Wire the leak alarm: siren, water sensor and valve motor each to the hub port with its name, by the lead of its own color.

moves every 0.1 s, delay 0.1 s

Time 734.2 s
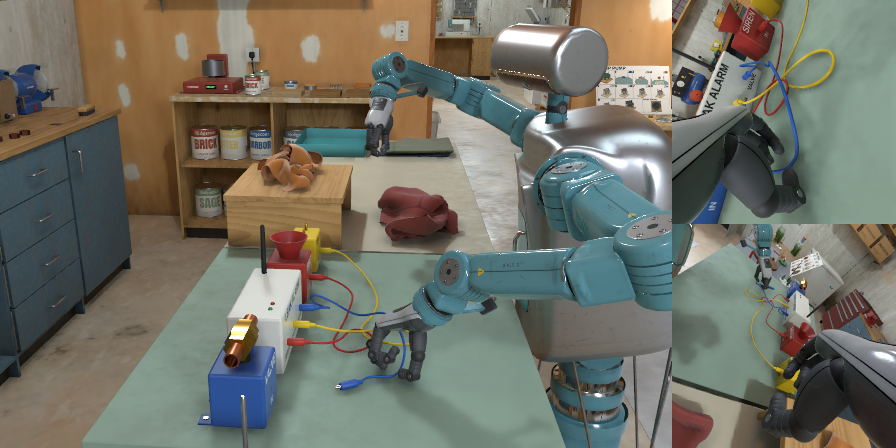C519 R525589637500600500460500409013t517527606i518566608m506543574e593563691 L522645485482597481572500431014t517473607i517432607m506456573e595573428

L499498499500499500500t500499500
L495491495499495501500i500501500
L488485490498491502500
L479483485498488502500
L472484482497486502500
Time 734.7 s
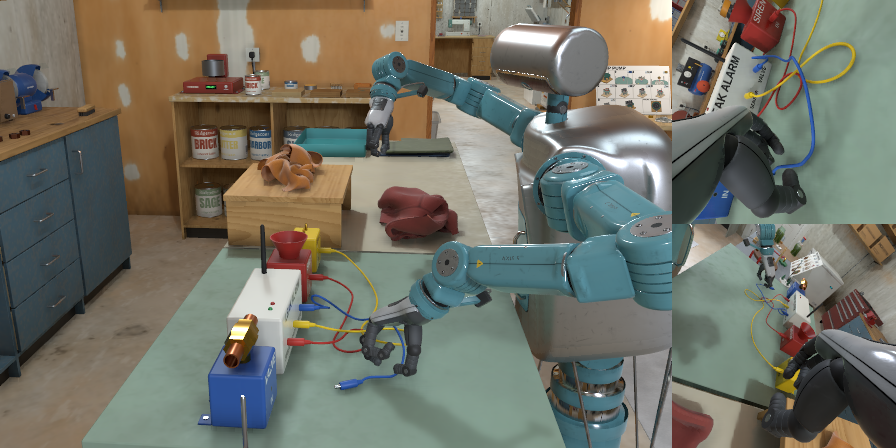C519 R525589637500600500460500409013t517527606i518566608m506543574e593563691 L519640482483596478578500437013t517473606i517433607m506457575e595573428

L469488480497484502500
L470492480497485502500
L475495484497488502500
L483496489498492501500
L492498495499496501500
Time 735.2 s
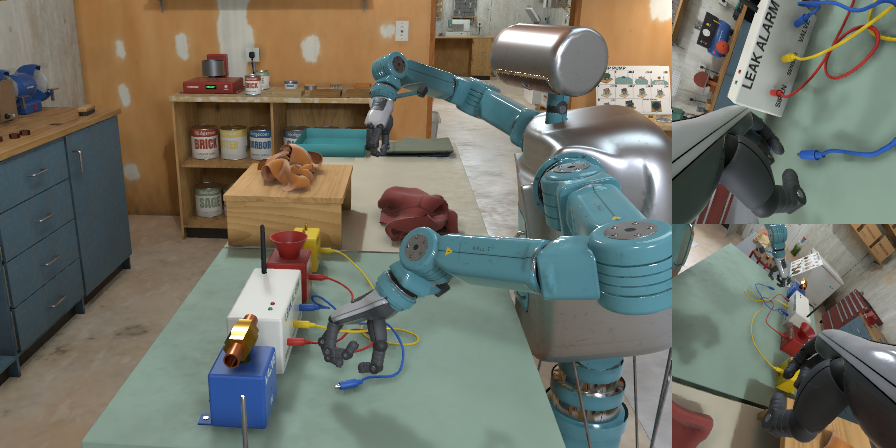C519 R525589637500600500460500409013t517527606i518566608m506543574e593563691 L504635472487594469591500459013t517473607i517433607m506457575e587575428

L498499499
L500500500
hold
hold
hold
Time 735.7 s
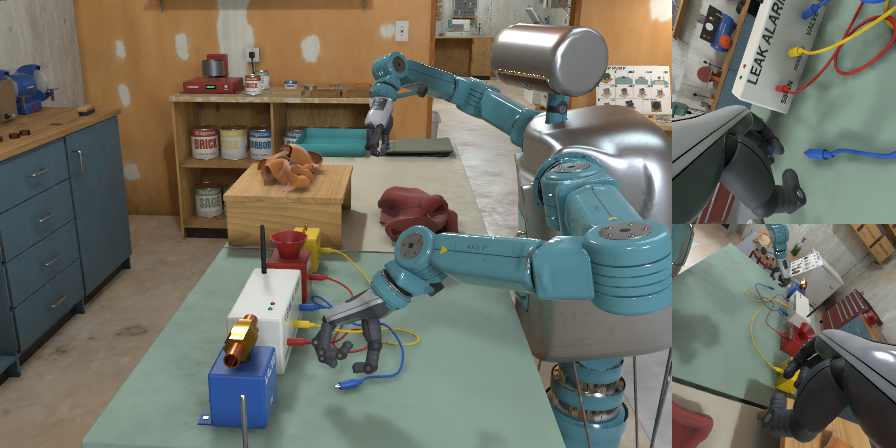C519 R525589637500600500460500409013t517527606i518566608m506543574e593563691 L503635471487594469592500461013t517473607i517433607m506457575e585575428

L500500500500505500500
L501501501500510500500
L501501501500514500500
L501500500500517500500
L501500500500518500500
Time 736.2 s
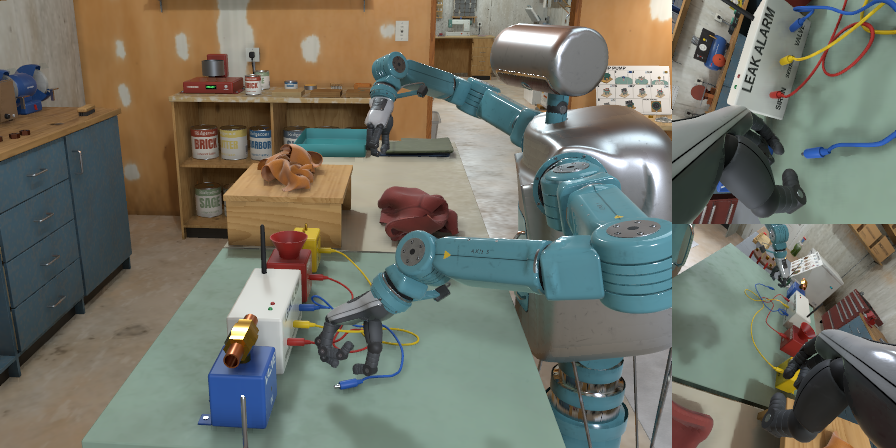C519 R525589637500600499460500409013t517527606i518566608m506543574e593563691 L503635471482594471584500446013t517473607i517433607m506457575e587574428

L501500500500518500500e508500499
L500500501500519500500
L500500500500519500500
L501501500500518500500
L500500501500518500500
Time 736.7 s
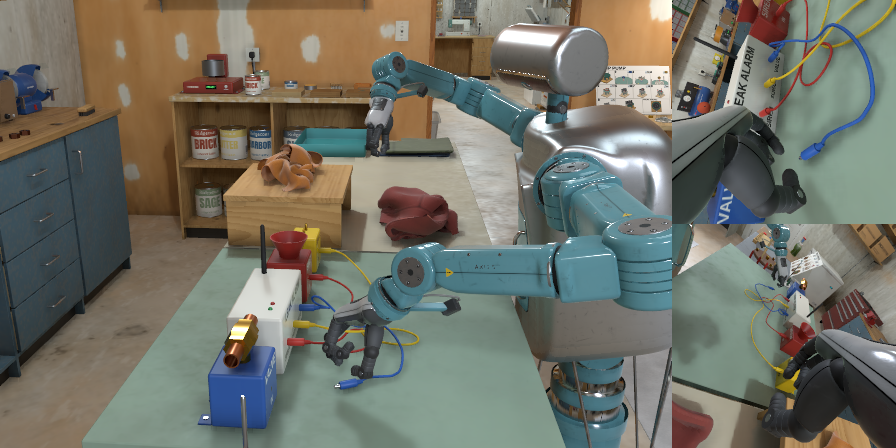C519 R525589637500600499460500409013t517527606i518566608m506543574e593563691 L503635472473594479562500421013t517473607i517433607m506457575e590573428

L500499501500519500500
L500500502500518500500
L499500506500513500500
L498500511500507500500
L499500509500503500500
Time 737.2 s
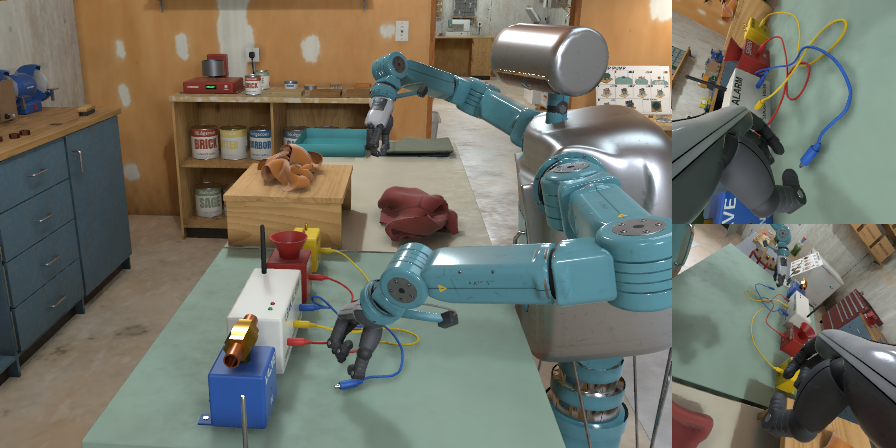C519 R525589637500600500460500409013t517527606i518566608m506543574e593563691 L503635474468594487537500407013t517473607i517433607m506457575e588574428

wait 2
L500500500
L501501500
L505509502
L509518504500501500500
L507521503
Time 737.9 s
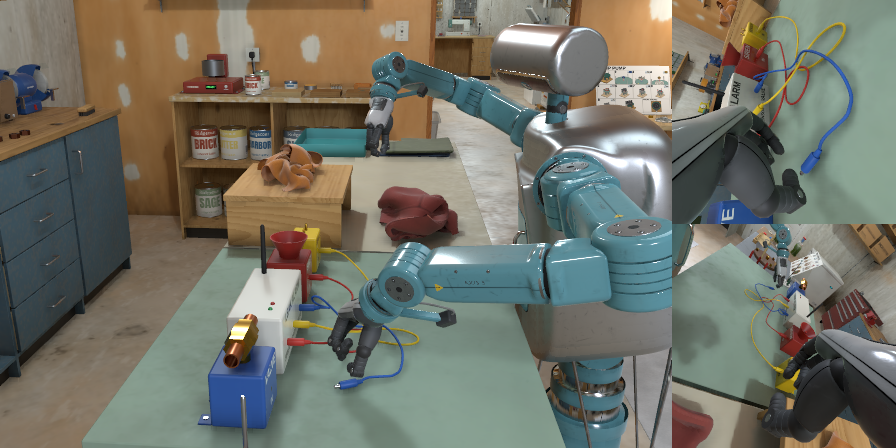C519 R525589637500600500460500409013t517527606i518566608m506543574e593563691 L504636476468594488536500407013t517473607i517433607m506457575e587574428

L502518500
L500513499
L500509500
hold
L500501500
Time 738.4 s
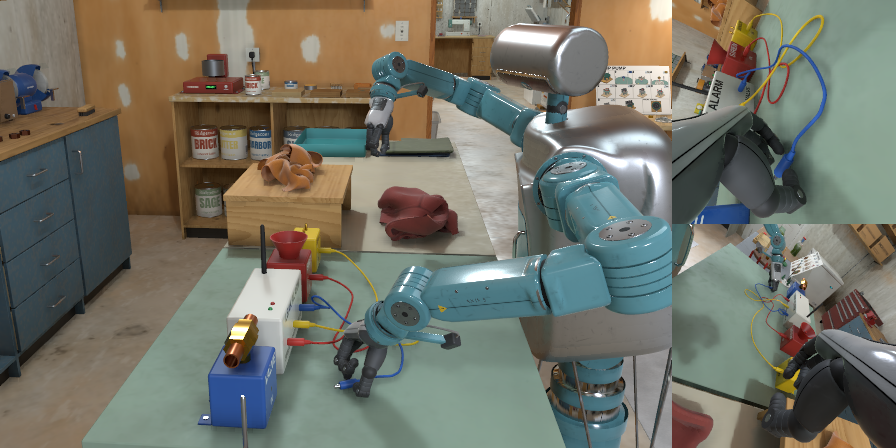C519 R525589637500600500460500409013t517527606i518566608m506543574e593563691 L505645477468594488535500406013t517473607i517433607m506457575e586574428

hold
Li500500501
Lt500498500i500502501
Lt500496500i500505501
Lt500496500
Lt500496500i501505500
Li501505500
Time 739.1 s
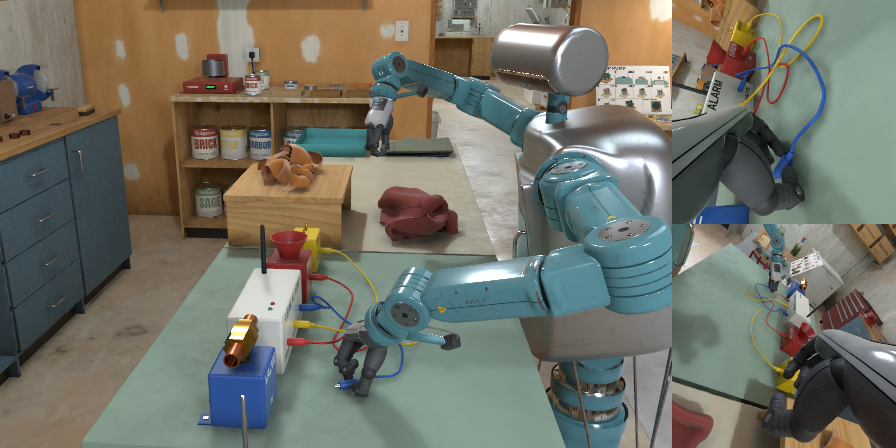C519 R525589637500600499460500409013t517527606i518566608m506543574e593563691 L505645477468594488535500406007t517469607i518437608m506457575e586574428

Li501505500
Lt500498500i500505500
Lt500497500i500505500
Lt500498498i500503498m500500499
Lt501491494i502509494m500500497
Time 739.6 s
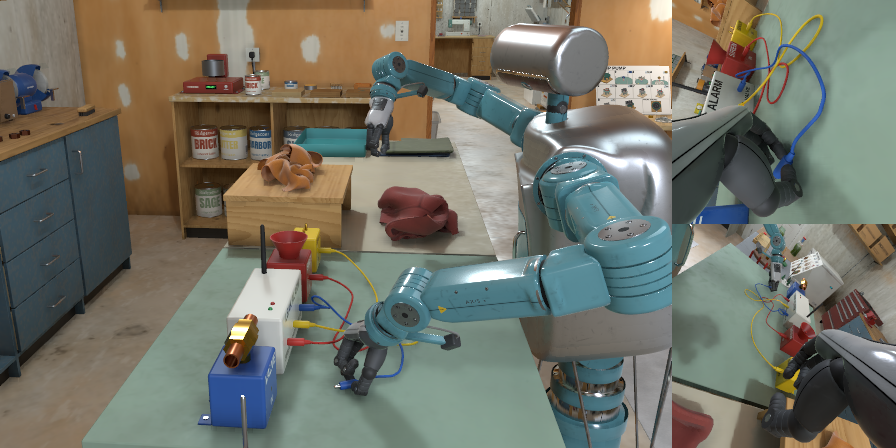C519 R525589637500600499460500409013t517527606i518566608m506543574e593563691 L505645477468594488535500406002t517467607i518443608m506457575e586574428

Lt502483489i503515489
Lt502486492i503513492m500500497
Lt501489495i502511494m500500497
Lt501493497i501509496m500500497
Lm500500497
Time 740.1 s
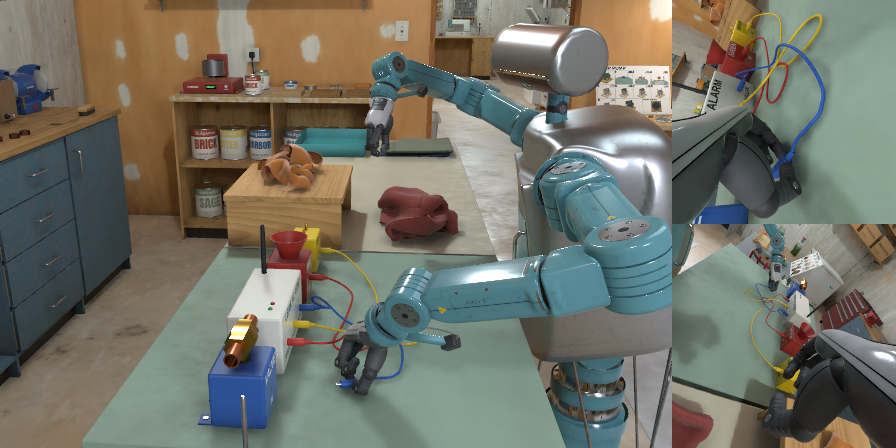C519 R525589637500600500460500409013t517527606i518566608m506543574e593563691 L505645476468594488535500406000t518465605i519443607m507456570e586574428

Lt501490495i501511494m500500497
Lt501491496m500500497
L499498500t501492496i502509495m500500497
L498488498500501499500m500500497
L496477495500503499500
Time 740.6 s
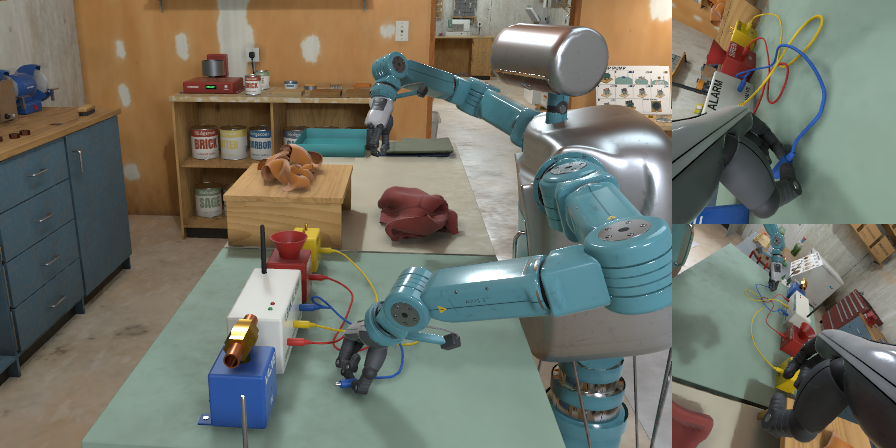C519 R525589637500600500460500409013t517527606i518566608m506543574e593563691 L505644477468594488535500406001t518465606i519443608m507456565e586574428

L490476488500509497500
L484481480501514494500t501492497m500499498
L479488475502517493500t501490496i502511494
L477494473502518493500t501488494i502513492m500499499
L475499473501518494500t501486493i502514491
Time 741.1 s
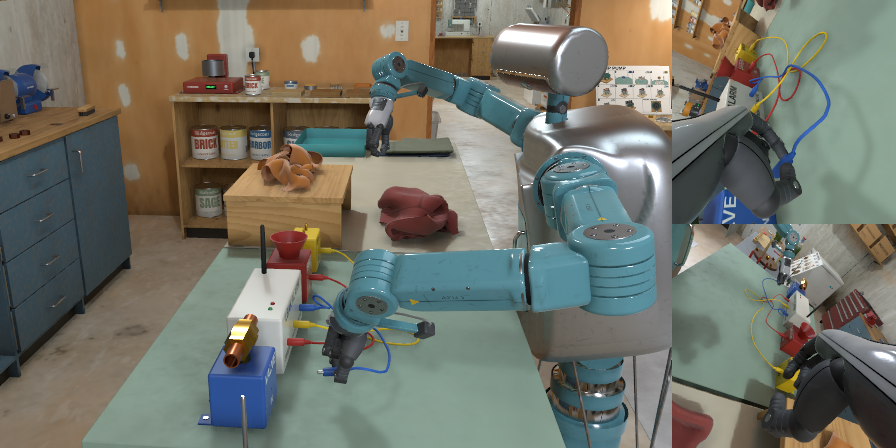C519 R525589637500600500460500409013t517527606i518566608m506543574e593563691 L498635467474597496514500401001t518465606i520444608m507455563e580575429

L474503476500517494500t502484491i501516489
L477506485499512495500t503483490i502517488
L481508494499507497500t503482489i503518487
L490506498498504499500
L496503499t502485492i503515490
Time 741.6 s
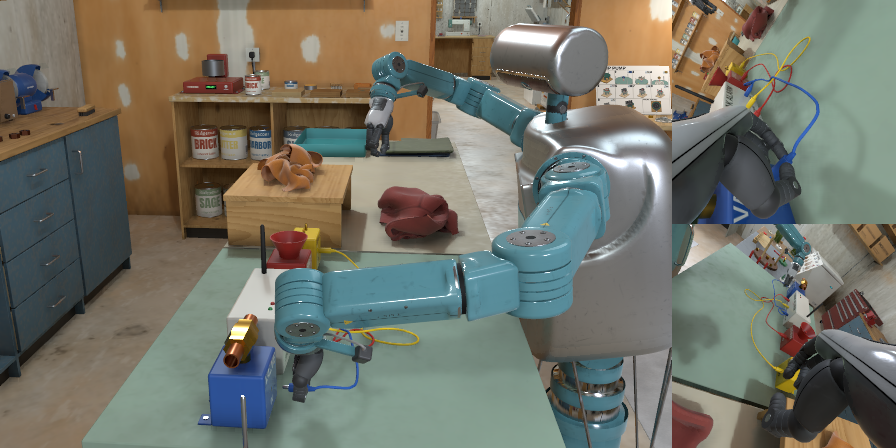C519 R525589637500600500460500409013t517527606i518566608m506543574e593563691 L487637459482598503491501400000t518465605i519444608m507455563e560580436

Lt502490495i502512493m500499499
Lt501493497i501509495
L500500500500499500500
L497500500500498498500
L494500501500498497500e488498506
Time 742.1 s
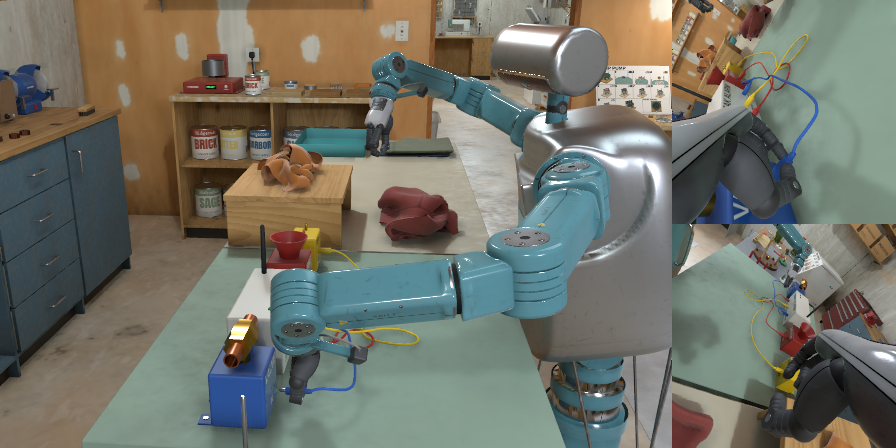C519 R525589637500600500460500409013t517527606i518566608m506543574e593563691 L487637459483598502491500400002t518465606i518444608m507454562e558580437

L492501502
L493500501
L494501501
L494500501
L495499501
